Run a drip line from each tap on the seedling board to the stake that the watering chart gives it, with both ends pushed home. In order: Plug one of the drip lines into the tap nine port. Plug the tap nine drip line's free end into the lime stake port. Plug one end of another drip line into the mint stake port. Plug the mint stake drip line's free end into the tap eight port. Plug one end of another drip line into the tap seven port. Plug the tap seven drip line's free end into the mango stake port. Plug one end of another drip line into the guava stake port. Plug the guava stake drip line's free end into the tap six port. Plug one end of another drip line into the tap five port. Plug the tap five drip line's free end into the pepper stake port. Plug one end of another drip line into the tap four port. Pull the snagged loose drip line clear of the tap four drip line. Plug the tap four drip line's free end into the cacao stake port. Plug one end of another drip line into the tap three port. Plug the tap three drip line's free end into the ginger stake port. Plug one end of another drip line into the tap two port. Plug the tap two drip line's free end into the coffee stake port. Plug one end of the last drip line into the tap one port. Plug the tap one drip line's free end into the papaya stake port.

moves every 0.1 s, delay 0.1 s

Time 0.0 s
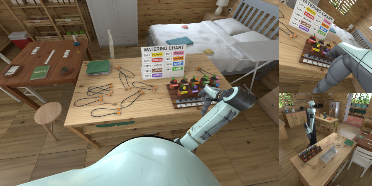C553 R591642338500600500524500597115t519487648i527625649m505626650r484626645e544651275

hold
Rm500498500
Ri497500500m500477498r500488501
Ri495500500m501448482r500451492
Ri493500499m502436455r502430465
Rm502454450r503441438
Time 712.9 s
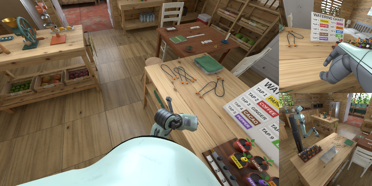C553 R564657317515591538598492480010t519535648i521576650m508552590r487548580e500667241

B500500562
B500500559
B500500557
B500500554
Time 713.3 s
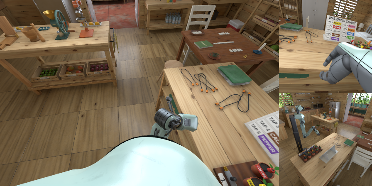C553 R564657317515591538598492480010t519535648i521576650m508552590r487548580e500667241

B500500550
B500500546
B500500542
B500500539
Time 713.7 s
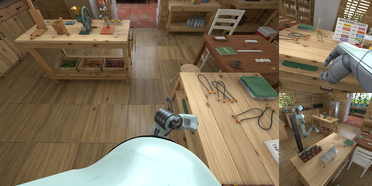C553 R564657317515591538598492480010t519535648i521576650m508552590r487548580e500667241

B500500535
B500500530
B500500525
B500500521
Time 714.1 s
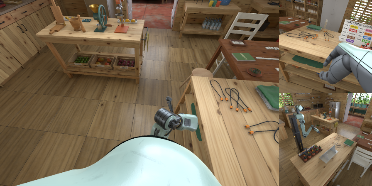C553 R564657317515591538598492480010t519535648i521576650m508552590r487548580e499667241

B500500516
R501500499 B500500511
B500500506
B502500502
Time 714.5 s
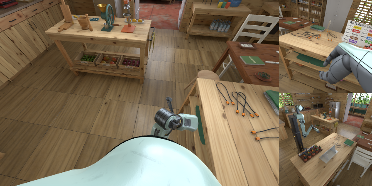C553 R564657317515591538598492480010t519535648i521576650m508552590r487548580e499667241

B508500499
B518500499
B528500500
B537500500
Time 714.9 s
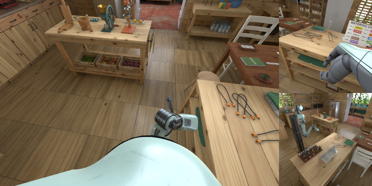C553 R564657318515591539598492480010t519535648i521576650m508552590r487548580e499667240

B545500499
B551500500
B555500500
R500500501 B557500500
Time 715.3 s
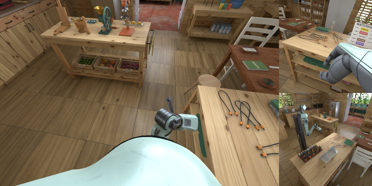C553 R564657317515591538598492480010t519535648i521576650m508552590r487548580e498667238

B558500500
B558500500
B555500500
B550500500
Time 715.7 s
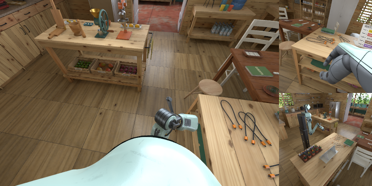C553 R564657317515591538598492480010t519535648i521576650m508552590r487548580e498667238

B544500500
B537500500
B528500500
B518500500
